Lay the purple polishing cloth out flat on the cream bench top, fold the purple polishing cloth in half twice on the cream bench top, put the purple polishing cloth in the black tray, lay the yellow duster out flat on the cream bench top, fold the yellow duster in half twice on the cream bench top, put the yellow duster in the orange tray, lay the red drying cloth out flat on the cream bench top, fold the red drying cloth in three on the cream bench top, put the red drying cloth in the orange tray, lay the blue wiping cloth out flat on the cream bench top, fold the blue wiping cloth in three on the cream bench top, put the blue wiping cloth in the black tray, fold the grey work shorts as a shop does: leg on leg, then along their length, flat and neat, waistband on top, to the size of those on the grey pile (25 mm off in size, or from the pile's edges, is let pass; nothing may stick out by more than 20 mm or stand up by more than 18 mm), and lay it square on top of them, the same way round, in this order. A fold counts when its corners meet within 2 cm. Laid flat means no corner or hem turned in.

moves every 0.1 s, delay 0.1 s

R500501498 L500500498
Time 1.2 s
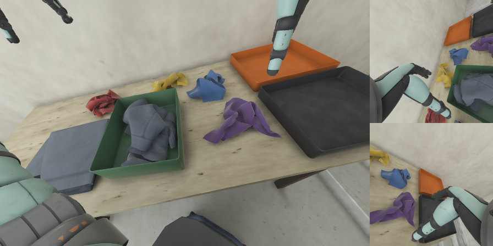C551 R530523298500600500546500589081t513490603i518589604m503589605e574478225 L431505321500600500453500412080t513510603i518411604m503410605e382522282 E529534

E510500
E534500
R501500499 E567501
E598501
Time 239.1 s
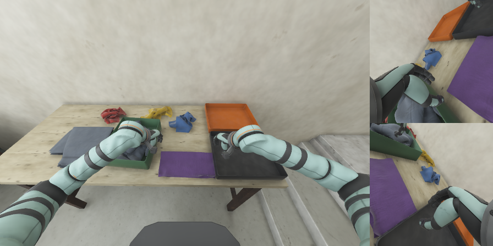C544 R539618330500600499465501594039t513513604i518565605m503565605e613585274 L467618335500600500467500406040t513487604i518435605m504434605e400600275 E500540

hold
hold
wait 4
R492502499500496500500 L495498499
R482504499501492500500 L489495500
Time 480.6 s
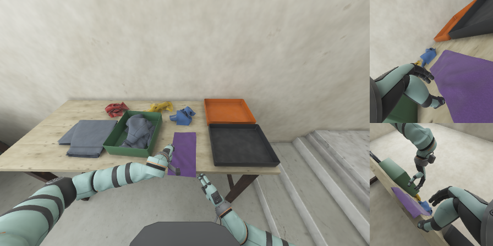C544 R519649303463562569470422555048t513509605i518570605m503570605e604615229 L482641333506596526486527405047t513490604i518430605m503430605e405602276 E500540

L495495471514508498500
L495497473514507498500e482499480
R499502500 L495500474513507497500
R499504500 L496509476513507496500
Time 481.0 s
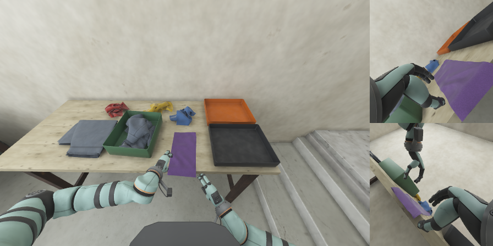C544 R519649303463562569470422555048t513509605i518570605m503570605e604615229 L480638322513588545476547415048t513491604i518430605m503430605e396602267 E500540

R499505500501500500500 L497518478514507495500
R499504500502500501500 L498521479514506494500
R500504499 L498521479513506494500e497507481
R500504499501500501500 L498520479513506494500
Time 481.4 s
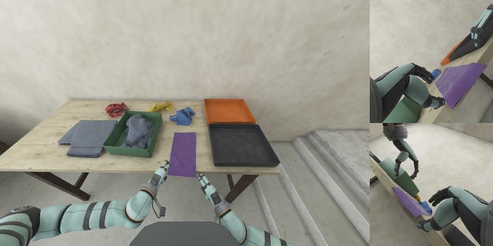C544 R519650303463561570471421554048t513509605i518570605m503570605e603615229 L479642312524576560473565429048t513491604i518430605m503430605e391604257 E500540

R500505500 L498520480513506495500
R499505500501500500500 L498516484511505496500
L499512489508504496500
R500502500 L500508494
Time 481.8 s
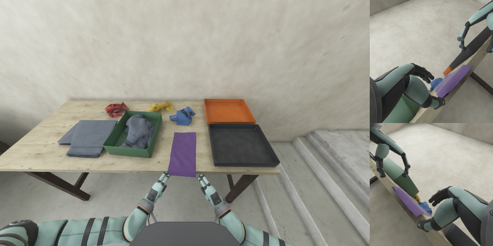C544 R519651303462560571472420552048t513509605i518570605m503570605e603616230 L479649304535562571473579445048t513491604i518430605m503430605e391607251 E500540

L500504498501501500500
hold
R500502500
hold
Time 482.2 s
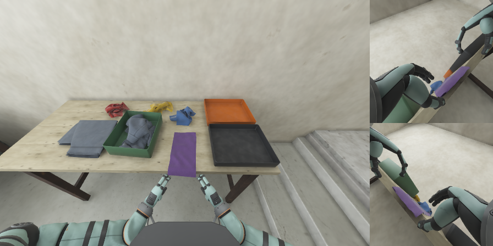C544 R519651303462560571471420552048t513509605i518570605m503570605e603616230 L479651303537559572473581448048t513491604i518430605m503430605e392608250 E500540

R498504501 L500503502
R497507503501500501500 L500506503
R496510505502501501500 L500509505501501499500
R494512506 L500510507502502499500
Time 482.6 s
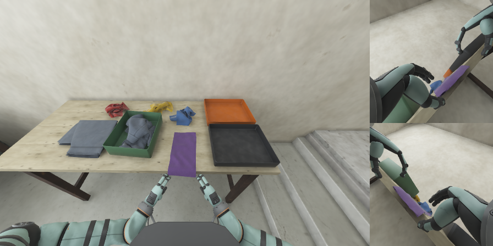C544 R518652304462558572472419551048t513509605i518570605m503570605e602616231 L479652304538558572473581448048t513491604i518430605m503430605e392608250 E500540

R493513507501501501500 L500511507
R493512507501501501500 L500511506501501500500
R493510506501501501500 L500509507501501500500
R493507506 L501507508
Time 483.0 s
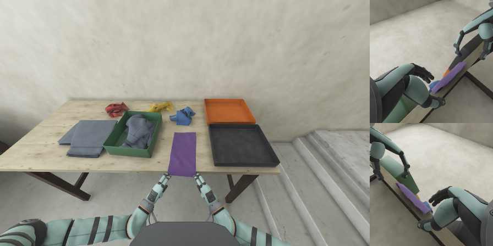C544 R514657308462556574474417550048t513509605i518570605m503570605e597619233 L479656307540556572472583451048t513491604i518430605m503430605e394609252 E500540

R494505507 L503505509
R495503508 L504503509
R496502509 L504502508500500500500
R496503509 L505501508
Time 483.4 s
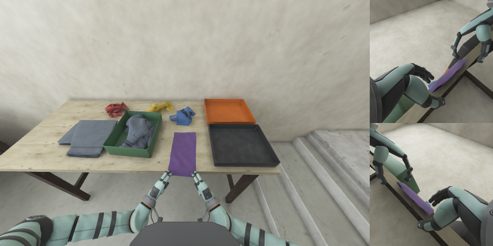C544 R512658311462556574475417550048t513509605i518570605m503570605e593621236 L480657311540556572472583451048t513491604i518430605m503430605e396610254 E500540

R496502508 L505502509
R496502507 L504502509
R497503506 L503502506e503499508
R498502505 L502502504
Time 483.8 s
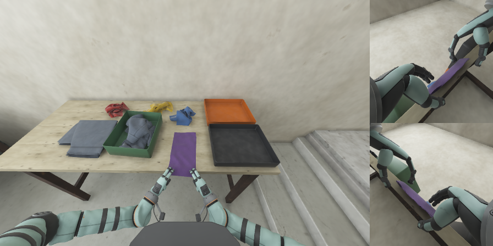C544 R510658315462556574475417550048t513509605i518570605m503570605e591622238 L482657315540556572472583451048t513491604i518430605m503430605e399611256 E500540

hold
L501501500
R500502499
hold
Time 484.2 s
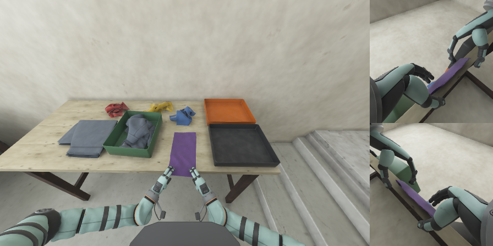C544 R510658316462556574475417550048t513509605i518570605m503570605e590622239 L482657316540556572472583451048t513491604i518430605m503430605e399610258 E500540

R500502500 L500502500
R499501502 L500502502
R499500504500501500500 L501502504500501500500
R499500505500501499500 L502502506
R499500505 L501502506
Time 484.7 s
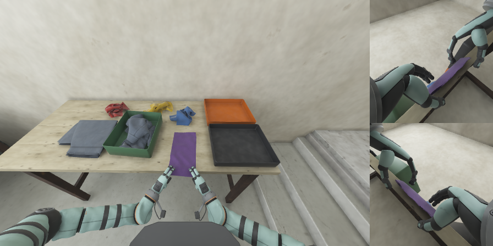C544 R509658317463556574475417550048t513509605i518570605m503570605e590622240 L483657317541556572472583451048t513491604i518430605m503430605e399610259 E500540

hold
hold
hold
hold
R501500499t500503500i500497500m500497500 L500500499t500497500i500503500m500503500
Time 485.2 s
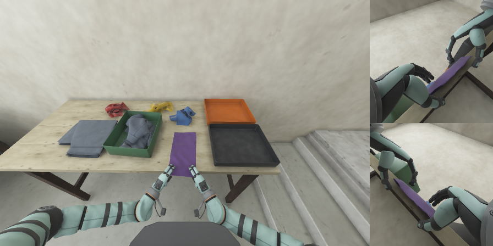C544 R509657318464556574474417550048t513509605i518570605m503570605e589622241 L483657319541556572472583451048t513491604i518430605m503430605e400610260 E500540

R501498498t500508500i500492500m500492500 L500498498t500491500i500508500m500508500
R501498498t500512500i500488500m500488500 L500498497501500499500t500488500i500512500m500512500
R501498498t500511500i500488500m500488500 L499498497t500489500i500512500m500512500
R501498497t500511500i500488500m500488500 L500497497500500500500t500490500i500513500m500512500
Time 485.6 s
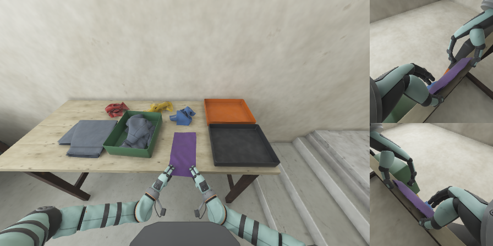C544 R509656318464557574474418550034t513516605i518562605m503562605e590622240 L483655318541556572472583452034t513484605i518437605m503437605e399610259 E500540

R501498497t500510500i500494500m500490500 L500497497t500490500i500506500m500505500
R501498497t500504500i500494500m500495500 L500498498t500496500i500506500m500505500
R502498498t500504500i500496500m500497500 L499499498t500496500m500504500
Rt500503499i500497499 Lt500498499i500503499m500502499
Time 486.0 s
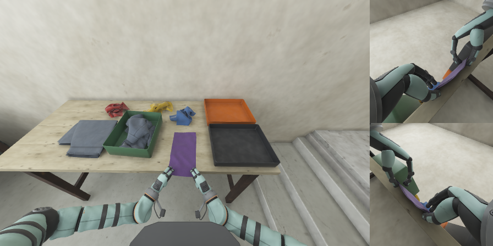C544 R510655316464557574474418550011t513527605i518552606m503550605e591622239 L483654317541556572472583452012t513473605i518448606m503448605e398609259 E500540

R500501499t500502500i500499500 Lt500493498i500506498m500503499
Rt500501500 Lt500499500i500501500m500501500
Lt500497499i500502500m500502500
Ri500499500 Lt501494498i499504499m500502499
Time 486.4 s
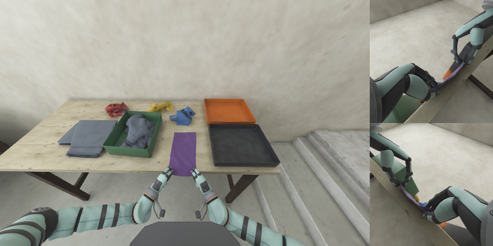C544 R510654316464556574474417550007t513529605i518549605m503549605e592621238 L482653317541556572472583452004t513469604i518454605m503451605e398609259 E500540

Rt500505500i500494500m500495500 L501501499t500497500i500504500m500504500
R500500500 L501500500
R499499500t500505500i500493499m500495500 L500500500t500499501i500504500m500504501
R499499500501500501500t500506500i500493498m500494500 L499500500t500497500i500505499m500504500
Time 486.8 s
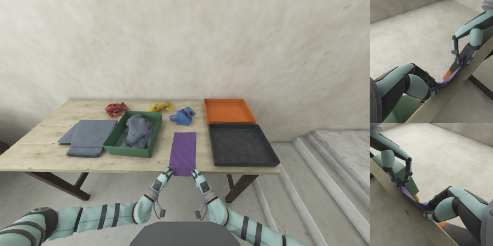C544 R510654316464556574474417550001t513532605i518546606m503546606e592621238 L483653317541556572472583452000t513467604i518455605m503455605e398609259 E500540

R499500500t500507499i500493498m500494499 Lt500496500i500506499m500505500
R499501500500500500500t500505499i500496499m500497499 Lt500495500m500506500
Rt500510497i499494498m500496498 Lt500497499i499502499m500501499
Rt501515495i498491496m501494497 Lt500491497i499506498m500503498
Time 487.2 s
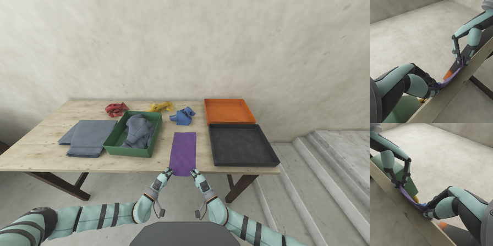C544 R510653317463556574475417550000t513532606i519544606m503543607e591622238 L482652317541556572472583452000t513468605i519457606m503458606e397609259 E500540

Rt501517494i498489496 Lt501487495i499509496m501505497
Lt501485495i499511496
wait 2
R501499502498500500500 L500499501498499500500
R501496504495500500500 L500495504495499500500
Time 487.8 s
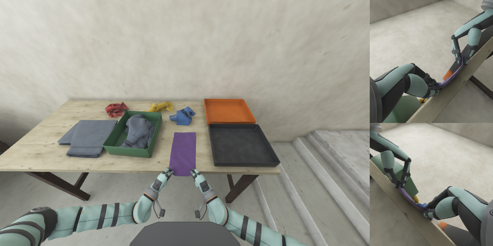C544 R510653317463556574475417550000t512532606i517544606m504543607e591622238 L482652317541556572472583452000t513468605i519458605m504459606e397609259 E500540

R501492506492500500500 L500491507492500500500
R501489509490501500500m500494497 L500488509490500500500
R501487509490500500500 L501487509490500500500
R500487509490500500500 L501487508490501500500
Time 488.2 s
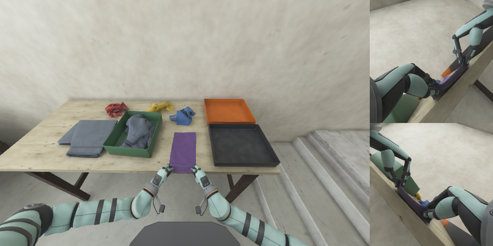C544 R510649319464564568475423559000t512532606i517544606m504543606e592621238 L482648320540564566473577442000t513468605i519458605m504459606e394605261 E500540

R500487510489500500500 L501487509489500500500e493484514
R501488510489500500500 L501487510489500500500
R501488509489500500500 L501488510490500500500
R501488510489500500500 L501488509490500500500
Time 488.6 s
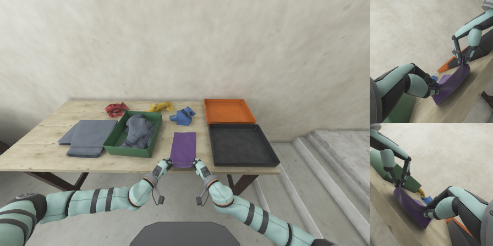C544 R510643323464574556475434571000t512532606i517544606m503543606e595619244 L483642324541573554473567431000t513468605i519458605m504459606e392599266 E500540

R501488512489500500500 L501488512490500500500
R501488515490500500500 L501488516490500500500
R501488517490500500500e505482533 L501489517490500500500
R501489518490500500500 L501490517490500500500
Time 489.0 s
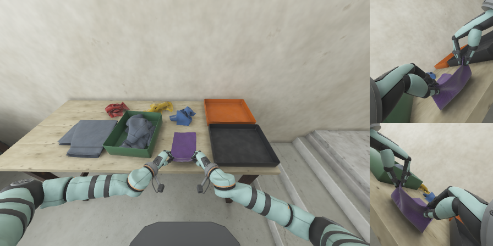C544 R511637329464582544475446580000t512532606i517544606m503543606e598613256 L483636329541581542473555421000t513468605i519458605m504459606e391592273 E500540

R501489518490500500500 L501490518490500501500e503474523
R502489518490500500500 L501490518490500501500
R502488518490500500500 L501490519491500500500
R502488518490500500500 L501488518491500500500
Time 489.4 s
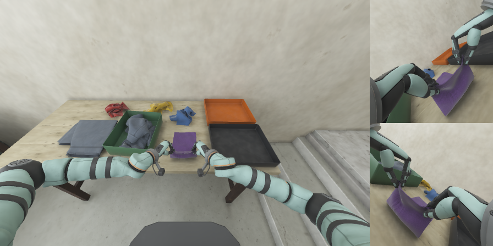C544 R511632337464588531475459588000t512532606i517544606m503543606e600605269 L484632337541587529473542414000t513468605i519458605m504459606e392581283 E500540

R502488518490500500500 L501488518490500500500
R501489518491500500500 L501489518490500500500
R501492518492499500500 L501492518491500500500e510471517
R502498518492500500500 L502497518492500500500
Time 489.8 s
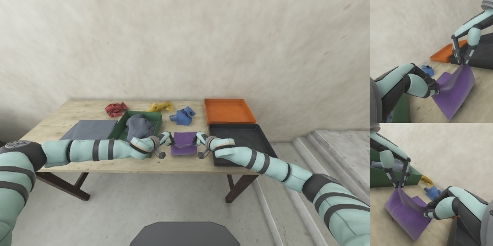C544 R512627345464592517475472593000t512532606i517544606m503543606e599596280 L484627345541590516473529408000t513468605i519458605m504459606e395570290 E500540

R503504518493500499500 L502503518493500500500
R502508519494500500500 L501508518494500500500
R501510519494500500500 L500510518495500500500
R501512518494500500500 L500511518495500501500
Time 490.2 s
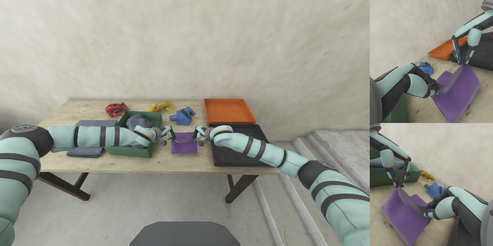C544 R512628353464593507475483595000t512532606i517544606m503543606e596590287 L485628353542591506473519406000t513468605i519458605m504459606e401563296 E500540

R501512518495500500500 L500512518494500501500
R501511518495500500500 L501511518494500500500
R501510517495500500500 L501511517495500500500
R501511517496501500500 L501512516496500501500
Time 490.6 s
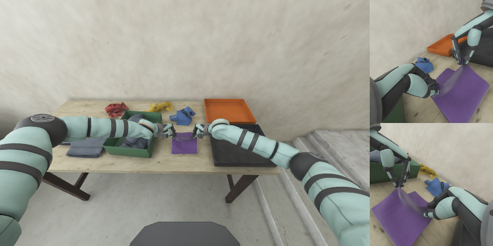C544 R513633361464593498474492596000t512532606i517544606m503543606e591587292 L485633361542591497472510404000t513468605i519458605m504459606e410558302 E500540

R502513516497501499500 L502513516496499501500
R503514516497500499500 L502513516496499500500
R503514516497500500500 L502513516497500500500
R502514516497500500500 L502513516498500501500
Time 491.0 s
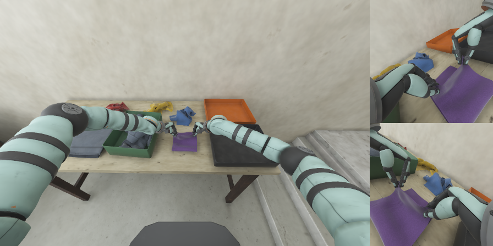C544 R513638369464593492474498597000t512532606i517544606m503543606e584585296 L486638369542590491473503404000t513468605i519458605m504459606e425553307 E500540

R501512513497500500500 L501510513498499501500
R501509508 L500507508e520508500
R500504504 L500505503499500501500
hold
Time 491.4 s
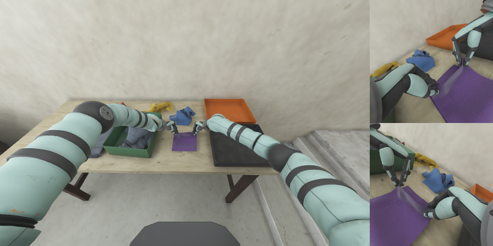C544 R514644374464592488474502597000t512532606i517544606m503543606e576586298 L486643375542590488473500404000t513468605i519458605m504459606e440555308 E500540

R500501499
hold
hold
hold
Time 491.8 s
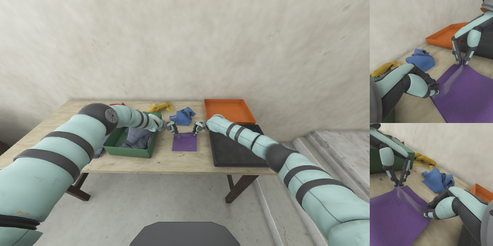C544 R514644375464593488474502597000t512532606i517544606m503543606e576586298 L486643375541590488473499404000t513468605i519458605m504459606e442555309 E500540

R499499498 L499499498
R500498498
R500499498
hold
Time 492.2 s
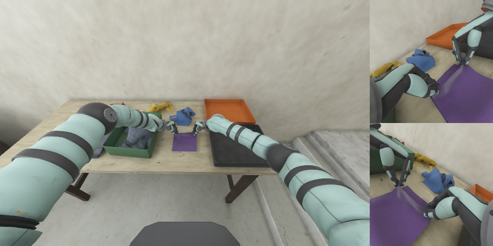C544 R514644375464593489474502597000t512532606i517544606m503543606e576586298 L486643375541590488473499404000t513468605i519458605m504459606e442555309 E500540

hold
L500500498
R500501500499500500500 L500501499
R500503501 L500503501e499506500
R500505503 L500506504
